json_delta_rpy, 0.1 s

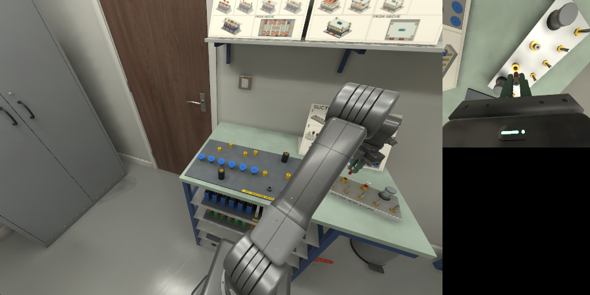R 600 -341 1000, 0 0 -100, -85 -53 0, 13. Base. Camera -88 29 1533, 73 28 -63, 36 -93 0

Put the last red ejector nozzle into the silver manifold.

{"arm": {"position": {"x": 0.5, "y": 0.7, "z": -6.0}, "grip": 0.06}}
